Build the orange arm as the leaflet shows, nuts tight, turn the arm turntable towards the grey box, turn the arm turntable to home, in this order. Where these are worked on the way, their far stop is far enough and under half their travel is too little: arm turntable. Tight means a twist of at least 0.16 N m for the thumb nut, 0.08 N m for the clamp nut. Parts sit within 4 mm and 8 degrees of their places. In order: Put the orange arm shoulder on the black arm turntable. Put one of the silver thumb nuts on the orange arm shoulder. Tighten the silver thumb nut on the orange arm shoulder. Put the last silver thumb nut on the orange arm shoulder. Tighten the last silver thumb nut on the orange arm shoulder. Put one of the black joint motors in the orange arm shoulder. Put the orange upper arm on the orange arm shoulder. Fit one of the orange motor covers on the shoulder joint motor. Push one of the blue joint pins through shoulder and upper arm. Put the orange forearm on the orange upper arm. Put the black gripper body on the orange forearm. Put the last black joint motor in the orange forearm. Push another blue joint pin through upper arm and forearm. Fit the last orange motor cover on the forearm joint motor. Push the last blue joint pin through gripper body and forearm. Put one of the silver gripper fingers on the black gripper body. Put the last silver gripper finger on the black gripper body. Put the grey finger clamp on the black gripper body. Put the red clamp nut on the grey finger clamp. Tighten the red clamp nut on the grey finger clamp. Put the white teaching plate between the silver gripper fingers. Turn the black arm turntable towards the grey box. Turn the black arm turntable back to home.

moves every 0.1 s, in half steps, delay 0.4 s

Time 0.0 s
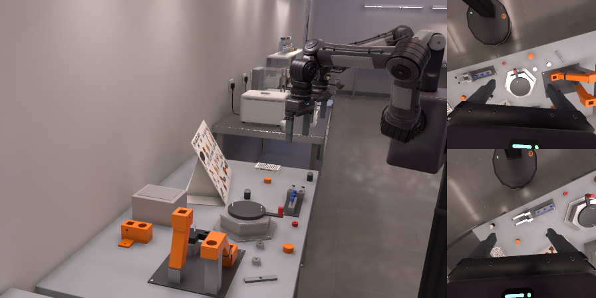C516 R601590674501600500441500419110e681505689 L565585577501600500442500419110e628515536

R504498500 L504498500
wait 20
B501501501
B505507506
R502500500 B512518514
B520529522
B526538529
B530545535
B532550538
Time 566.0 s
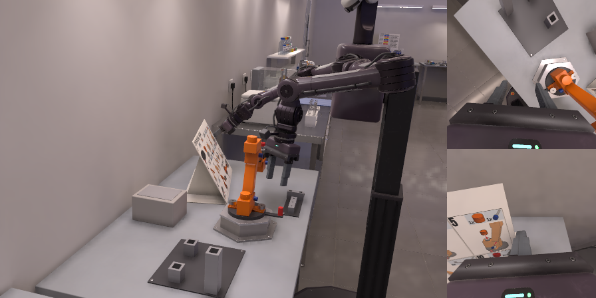C516 R490637758426566513517500598000e608555765 L547615557488599493446500584059e617524527

hold
R502498498
hold
hold
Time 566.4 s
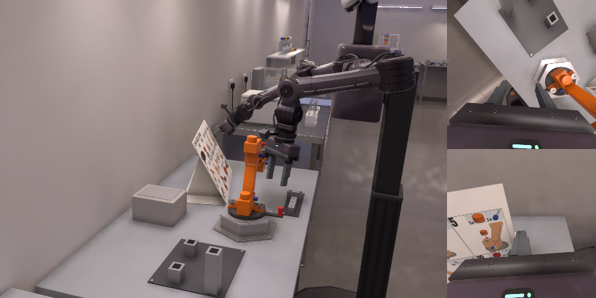C516 R490637755426566513517500599000e607555765 L548615557488599493446500584059e617524527

hold
R514492507
R525486512500500500514 L502498500500500500505
R539476513500500500508
R551470510500500500517 L504498502500500500510
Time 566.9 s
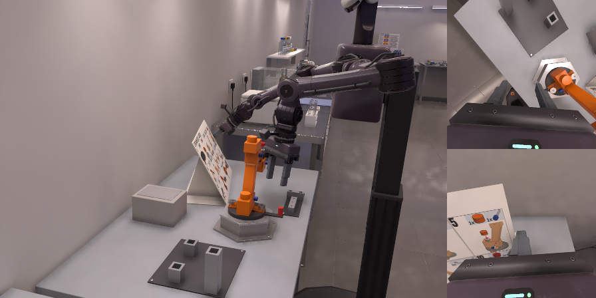C516 R490637755426566513517500598000e607555765 L547615557488599493446500584059e617524527

R562466505
R568464497500498500530 L504498500500500500509
R569466489498498496500
R568468481499498490537 L502498500500500502505
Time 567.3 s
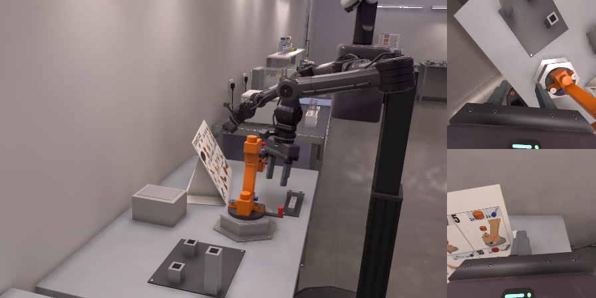C516 R494634756426566513517500599000e611553769 L547615557489599493446500584059e617524527

R568470475499498486500
R568472473497498486526 L502500500500500500505
R568474473497498486500
R568472471497498484513 L502498500500500500505
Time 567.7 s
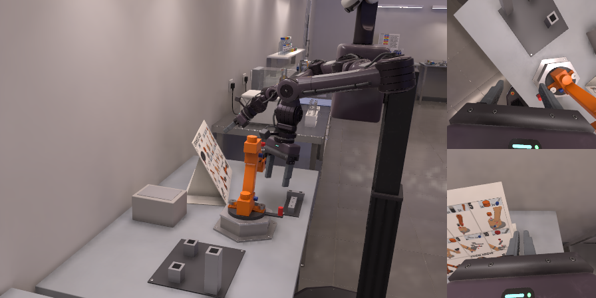C516 R509626756427567512517500599016e624548776 L548615557489599493446500584075e617524527

R568472471497496484500
R568474471499496484513 L502498500500500500505
R568472473499498484500e516478505
R568474473497498484513e514476503 L502500500500500500505
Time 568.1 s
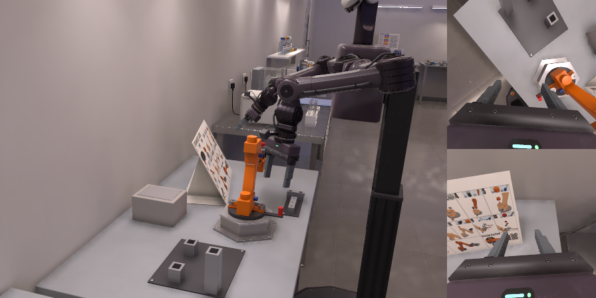C516 R524620750434575510515500599056e633543779 L547615557488599493446500584085e617524527

R568472473497498484500
R568472473497498484510 L504498500500500500505
R564474473497498486500
R558478476499498488505 L502498500500500500505
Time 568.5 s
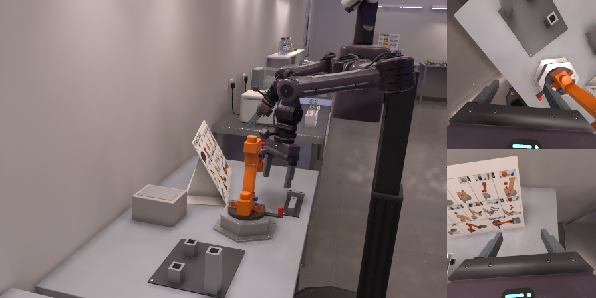C516 R539614744443582508513499599082e639539780 L547615557488599493446500584095e617524527

R545482483499498490500
R531488488499498492500
R516494495
R506496498500500498500
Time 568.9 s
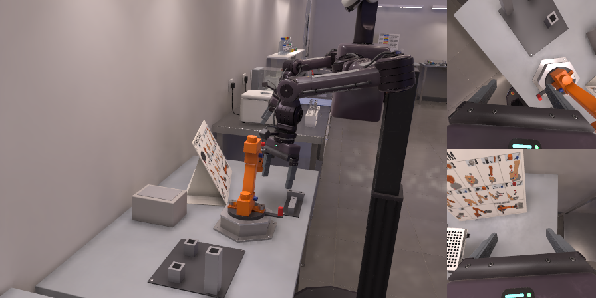C516 R554608738452588505511500599105e643535781 L548615557489599493446500584105e616524527

hold
hold
hold
hold
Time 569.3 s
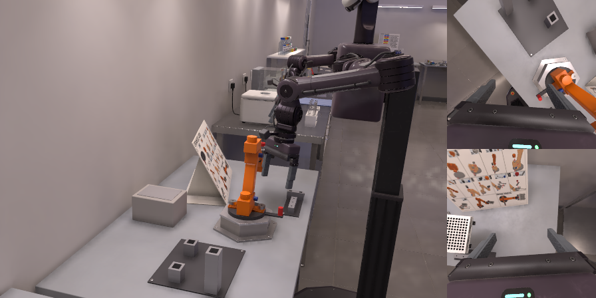C516 R561605735457590504510500600110e644534781 L547615557489599493446500584110e616524527

L504498502
hold
hold
hold
hold
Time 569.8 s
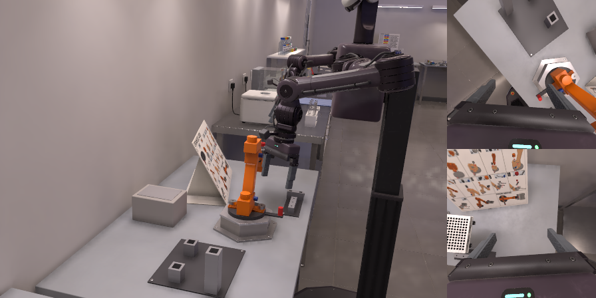C516 R561605735457590504510500600110e644534781 L547615557489599493446500584110e616524527

hold
hold
hold
hold
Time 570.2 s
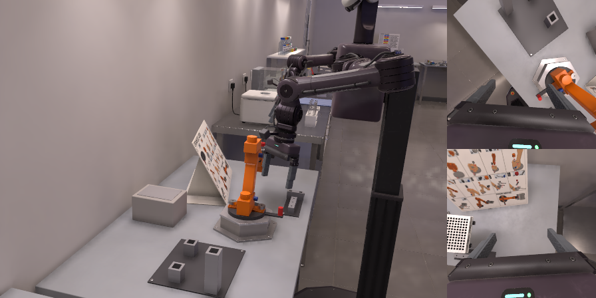C516 R561605735457590504510500600110e644534781 L548615557489599493446500584110e616524527

hold
hold
hold
hold
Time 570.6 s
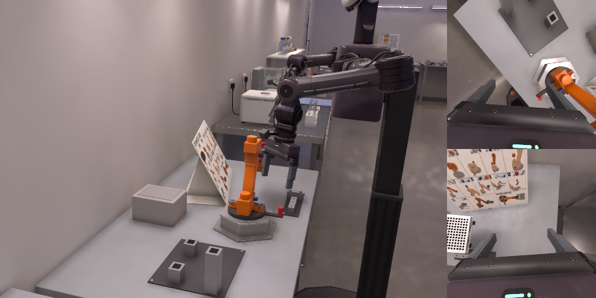C516 R561605735457590504510500600110e644534781 L548615557489599493446500584110e616524527

done
